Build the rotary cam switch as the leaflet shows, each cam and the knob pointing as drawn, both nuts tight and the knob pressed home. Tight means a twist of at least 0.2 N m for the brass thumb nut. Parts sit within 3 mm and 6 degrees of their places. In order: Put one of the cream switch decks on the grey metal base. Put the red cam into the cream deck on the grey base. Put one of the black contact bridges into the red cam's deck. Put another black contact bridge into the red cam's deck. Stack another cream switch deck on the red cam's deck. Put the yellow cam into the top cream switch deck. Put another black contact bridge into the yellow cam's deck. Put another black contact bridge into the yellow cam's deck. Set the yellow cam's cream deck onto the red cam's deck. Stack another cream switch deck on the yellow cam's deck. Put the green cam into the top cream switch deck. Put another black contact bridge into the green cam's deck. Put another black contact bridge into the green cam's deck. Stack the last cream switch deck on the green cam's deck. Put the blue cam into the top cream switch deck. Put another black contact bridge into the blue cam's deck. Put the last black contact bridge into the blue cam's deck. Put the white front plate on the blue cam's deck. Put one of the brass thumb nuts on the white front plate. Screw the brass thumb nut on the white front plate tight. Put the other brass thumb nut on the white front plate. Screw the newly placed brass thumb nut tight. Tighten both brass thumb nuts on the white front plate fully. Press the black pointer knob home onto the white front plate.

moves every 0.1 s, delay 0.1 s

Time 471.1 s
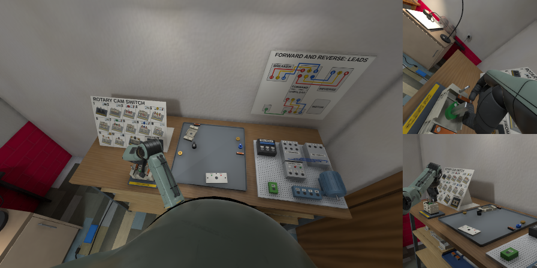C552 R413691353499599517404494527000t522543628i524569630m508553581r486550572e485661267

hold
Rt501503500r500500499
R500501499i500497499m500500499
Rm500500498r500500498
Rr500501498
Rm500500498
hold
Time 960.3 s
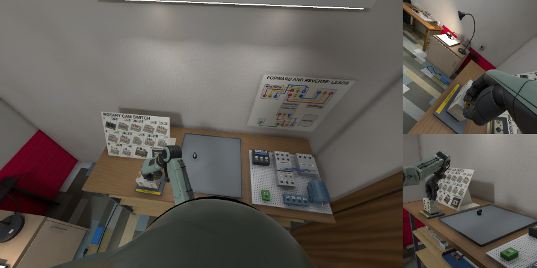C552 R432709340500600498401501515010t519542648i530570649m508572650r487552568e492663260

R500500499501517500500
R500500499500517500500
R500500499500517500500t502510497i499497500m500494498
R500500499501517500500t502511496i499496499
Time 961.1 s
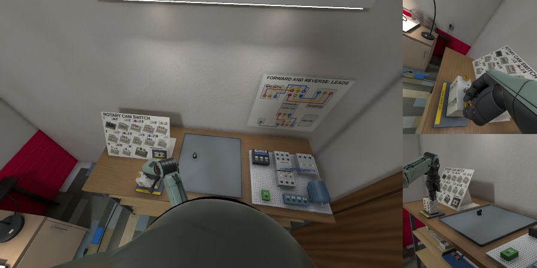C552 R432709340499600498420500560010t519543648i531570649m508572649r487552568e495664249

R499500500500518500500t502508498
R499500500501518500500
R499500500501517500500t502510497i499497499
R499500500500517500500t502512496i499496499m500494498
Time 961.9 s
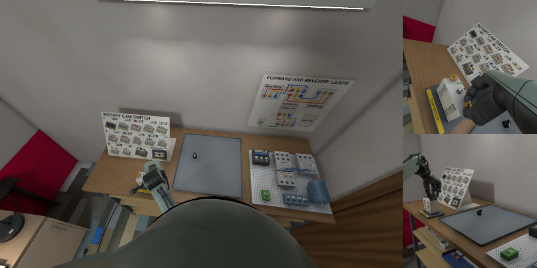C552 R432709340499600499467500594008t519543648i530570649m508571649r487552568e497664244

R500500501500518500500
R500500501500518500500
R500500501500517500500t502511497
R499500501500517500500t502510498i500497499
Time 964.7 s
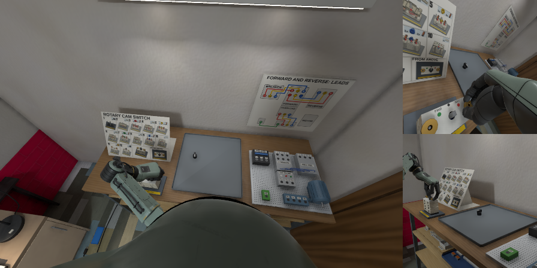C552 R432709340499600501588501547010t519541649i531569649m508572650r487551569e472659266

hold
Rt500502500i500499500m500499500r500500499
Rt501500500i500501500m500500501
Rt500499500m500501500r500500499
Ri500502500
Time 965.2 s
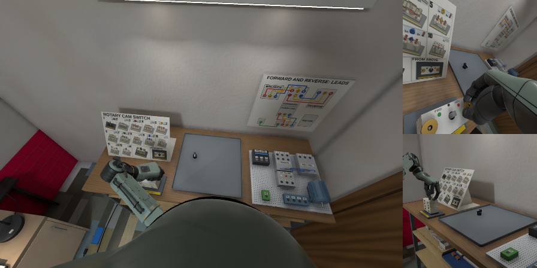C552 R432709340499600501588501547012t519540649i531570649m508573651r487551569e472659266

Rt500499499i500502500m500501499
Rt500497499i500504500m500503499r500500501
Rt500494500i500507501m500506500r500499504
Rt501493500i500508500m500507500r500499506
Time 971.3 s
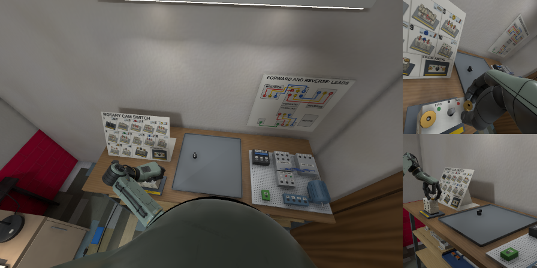C552 R432709340499600500579501562030t520532648i531580650m509581650r487548580e475660263

R500499500501486500500
R501499500501485500500
R501500499500485500500
R501500499500485501500
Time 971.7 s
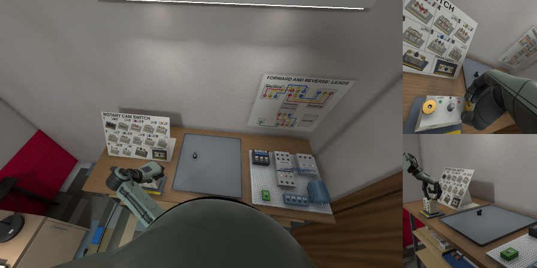C552 R432708340499600501563500577030t520532648i531580650m509581650r487548580e481662258

R500500500500485501500
R500500500500485500500
R500500500501484500500
R501500499501484500500
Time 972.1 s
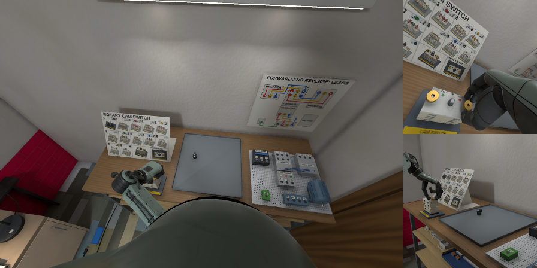C552 R432708340499600500544501590030t520532648i531580650m509581650r487548580e486663254

R501499499500484501500
R501500500500484501500
R500500500500483500500
R500500500500483500500
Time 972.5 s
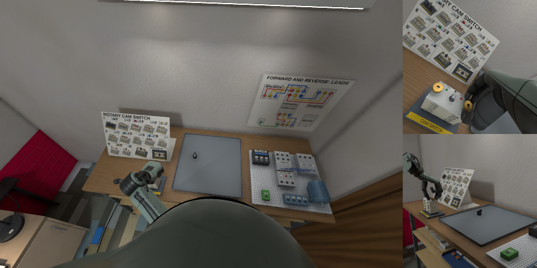C552 R432708340499600500520500598030t520532648i531580650m509581650r487548580e491664250

R500499500501483501500
R501500499500483501500
R501500499500482500500
R501500500500482500500
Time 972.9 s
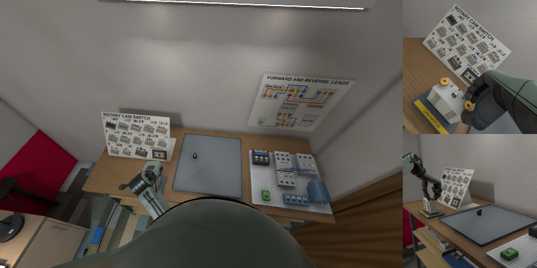C552 R432708340499600499493500600030t520532648i531580650m509581650r487548580e495664246

R501500500500482501500
R500500500500482501500
R500500500500482500500
R501500500500482500500
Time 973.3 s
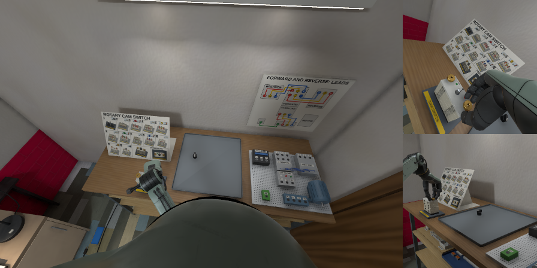C552 R432708340499600499465500594030t520532648i531580650m509581650r487548580e497664244

R501500500500482500500
R501500500500482500500
R500500500500482500500
R500500500500482500500
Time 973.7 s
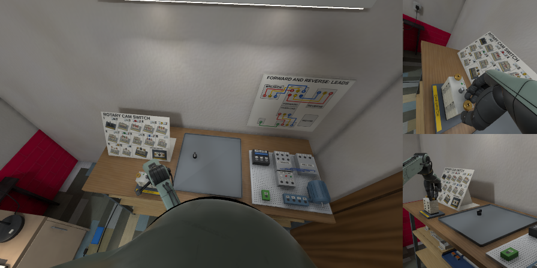C552 R432708340499600499440500580030t520532648i531580650m509581650r487548580e497664245

R501500501500482501500
R501499501500482501500
R501500500500482500500
R500500500500482500500
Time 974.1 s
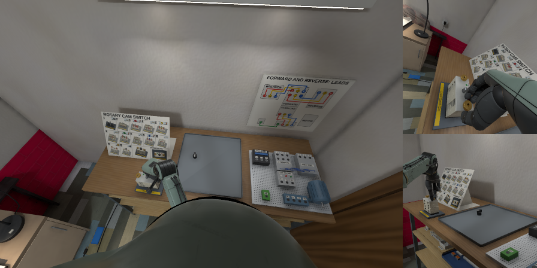C552 R432708340499600499418500557030t520532648i531580650m509581650r487548580e495664249

R500500501499482500500
R501501501499482500500
R500500501500483500500
R500500500500483500500
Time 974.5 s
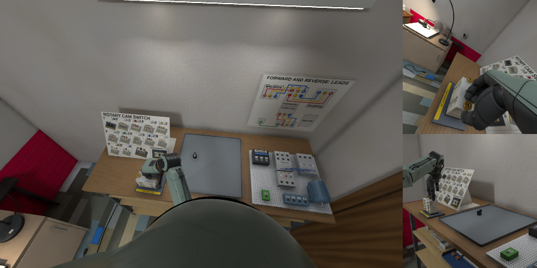C552 R432708340499600499407500536030t520532648i531580650m509581650r487548580e494664254

R500500500499483500500
R500500500499483500500
R500500501500483499500
R501500501500483499500
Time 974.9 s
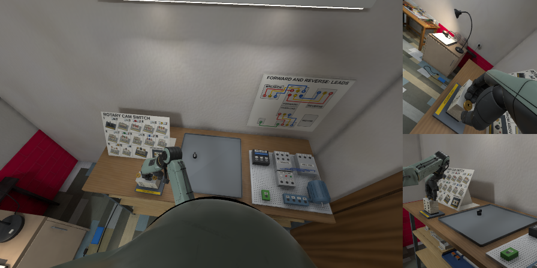C552 R432708340500600499400500510030t520532648i531580650m509581650r487548580e491663261

R500501500499483500500
R500501500499484500500
R500500500500484500500m500502501
R500501500500484499500
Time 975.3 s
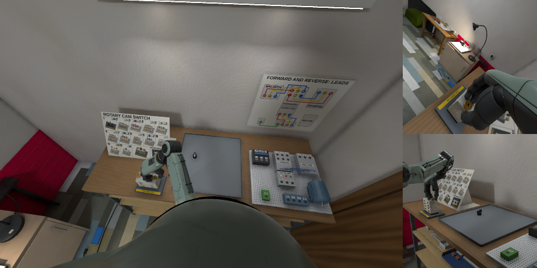C552 R432708340500600499401500484029t520532648i531580650m508579649r487548580e489661269

R499500500500485499500m499502501
R499500500499486500500
R500500500499486500500
R500500501500485500500m500499500
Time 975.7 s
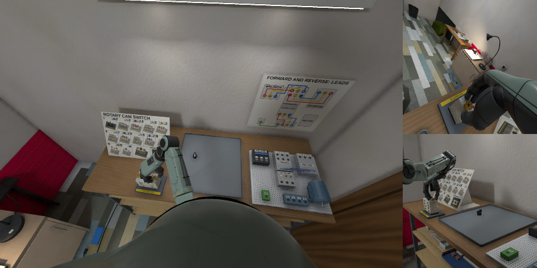C552 R432709340501600499408500461030t520532648i531580650m508581650r487548580e487659276

R500500501500486500500
R500500501500487500500
R500500500500487500500
R500500500500487499500
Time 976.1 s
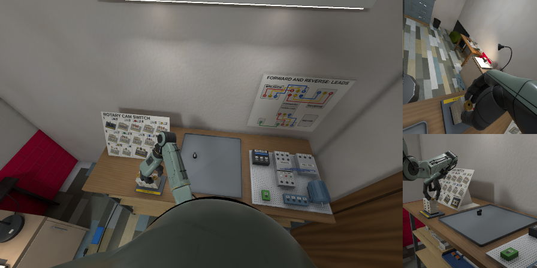C552 R432709340500600499419500442030t520532648i531580650m508581650r487548580e484656281

R500501500500488499500
R500500500500490500500
R500500500500494500500
hold
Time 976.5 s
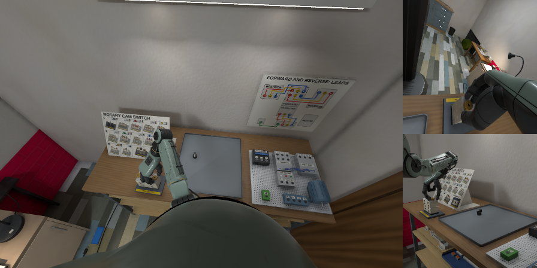C552 R432709340501600500431500427030t520532648i531580650m508581650r487548580e481654286

hold
R500500500500500500500
hold
hold
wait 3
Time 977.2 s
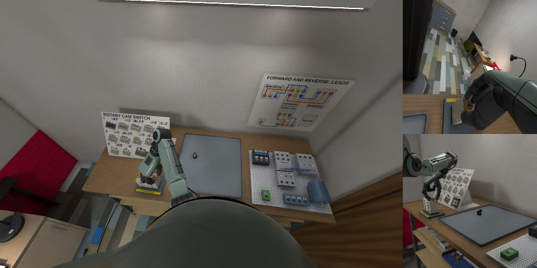C552 R432709340501600499432500427030t520532648i531580650m508581650r487548580e481654286

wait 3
Ri500499500m500499500
Rt500501500i500498499m500498499
Rt500506499i499496499m500496498r500500498
Rt500502501i500497500m501497500r499500500
Rt500504501i500497501m501496501r500500501
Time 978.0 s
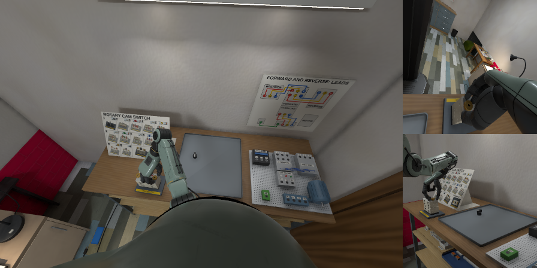C552 R432709340501600499432500427026t520533648i531578649m508579649r487549579e481654286

Ri500497501m500497501r500500501
Rt500505500i500495500m500501500
Rt500502499i500498499m500498499
Rt500508498i499496499m500495499r500500499
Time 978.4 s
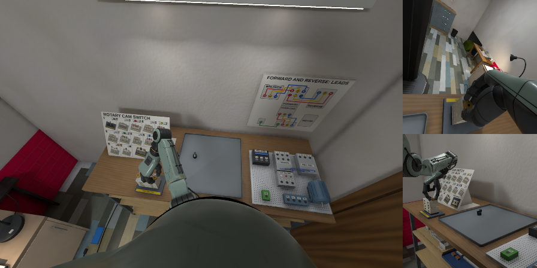C552 R432709340501600500432500427019t520537649i531575650m508576650r487548580e481654286

Rt501512496i499495498m500492497r500500496
Rt501513496i499494498
R500500500500501500500t501509498i500496499m500496499r500500496
R500500500500505500500t501507498r500500497
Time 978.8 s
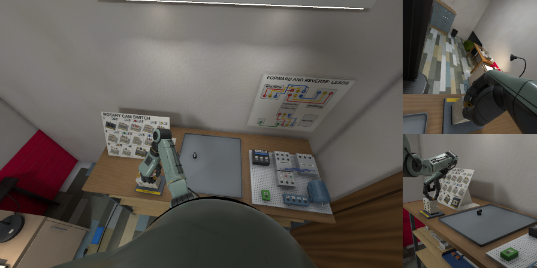C552 R432709340501600499432500427012t520541648i530571649m508573649r487549577e481654286

R500500499500509500500r500500497
R500500499500511500500t501508498i499496499m499495498r500501497
R500500499500512500500r500501497
R500500499500513500500r500501497
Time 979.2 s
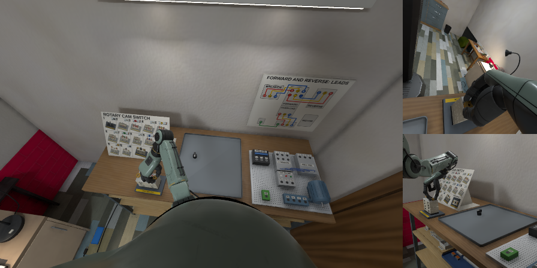C552 R432709340501600499424500435012t519541648i531571649m508573650r487549573e483655284

R500500500500513500500r500501497
R500500500500513500500t504510497r500501497
R500500500500514500500t505512497i499496499m500494498
R500500500500514500500t505514496i499495498r500501498
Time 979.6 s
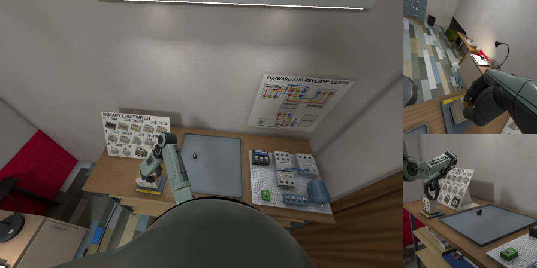C552 R432709340501600499411501454011t517541648i531570649m508572649r486550569e486658278

R500500500500515500500r500501499
R500500499501515500500t505513496m500493497
R500500500501515500500t506513496
R500500500500516501500
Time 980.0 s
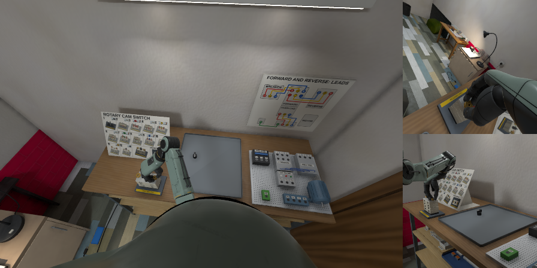C552 R432709340501600499404501472011t517542648i531570649m508573650r486551567e488660273

R500500500500516501500
R499500500500516500500
R499500499500516500500t506511497
R499500500501517500500t508513496
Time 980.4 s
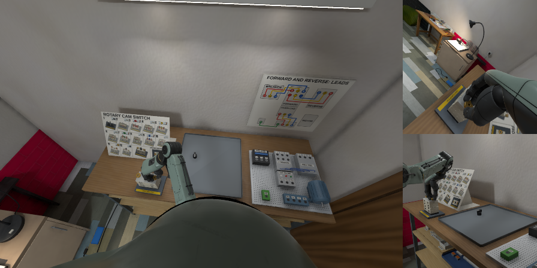C552 R432709340500600498400500495011t517542648i531570649m508573650r486551567e490662266

R500500500501517500500t507511497i498496499m499493498
R500500500500517500500t507513496m499493497
R500500500500517500500i498494498
R500500500501518500500t507514496
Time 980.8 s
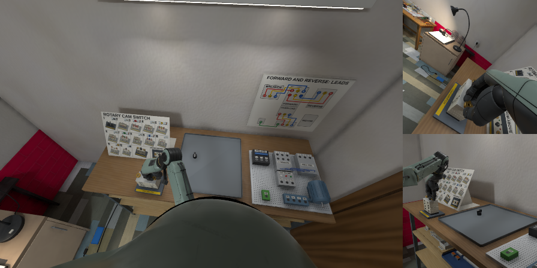C552 R432709340500600498403500524011t518542648i531571649m508573650r486551567e493663257

R500500500501518500500
R500500500500518500500
R500500501500518500500
R500500501500518500500
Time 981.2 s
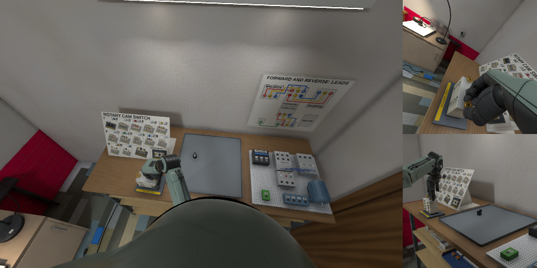C552 R432709340499600498411500546011t518542648i531571649m507573650r486551567e494664252

R500500500501518500500
R500500500501518500500
R500500501500518500500t508514496
R500500501500518500500
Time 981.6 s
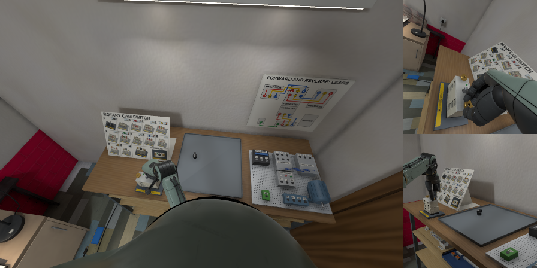C552 R432709340499600499427500568011t517542648i531571649m507573650r486551567e496664247

R501500501500518499500
R501500501500518499500t502512496i499496499m500491497
R501500501501519500500
R501500501501519500500
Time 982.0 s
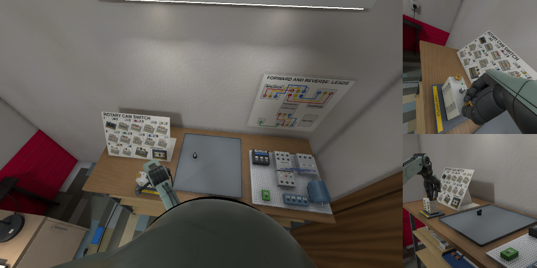C552 R432709340499600499451500587009t523542648i530569649m508572649r486551567e498664244

R500500501500518500500t500509497i499497499m500496498
R500500501500517500500
R500501501500518499500t501511497i499496499m500495498
R500500501499518499500t503513496
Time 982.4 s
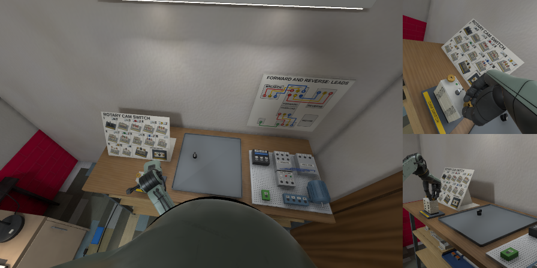C552 R432709340498600500473500596011t521541648i530570649m508572649r486551567e497664245

R500500501499517500500t504515496i499495499m500493498
R501501501500517500500m500493497
R501501500500518499500t506514496i499497499
R501501501499518499500t507512497i499498499m500494498
